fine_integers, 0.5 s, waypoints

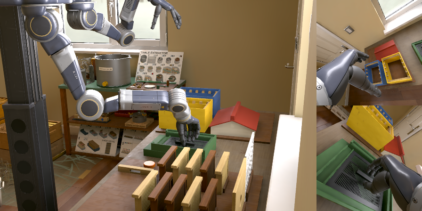R 525 -3 51, 4 5 -100, 27 96 6, 25, tips 15 27 124, 21 67 126, 4 67 126, -13 67 122, -27 69 109. L 431 331 472, 0 0 -100, -100 0 0, 96, tips 15 12 123, 21 -106 124, 4 -106 125, -13 -107 122, -28 -104 102. Base. Camera 558 -1379 605, -9 95 -28, 100 9 -2
52466,-330,5134,4226,30828,893,2459,1470,2729,12382,2083,6718,12577,388,6658,12555,-1274,6728,12181,-2737,6908,10906,43123,33126,47190,22191,-22185,-8,9600,1505,1201,12308,2110,-10566,12423,399,-10620,12530,-1254,-10689,12155,-2814,-10437,10222,0,0,0

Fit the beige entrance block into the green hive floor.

51905,-932,8470,4102,30859,1019,2423,1476,2712,12386,2068,6711,12579,391,6667,12553,-1270,6722,12184,-2733,6965,10907,43122,33119,47194,22200,-22196,-7,9600,1505,1201,12308,2110,-10566,12423,399,-10620,12530,-1254,-10689,12155,-2814,-10437,10222,11,13,3
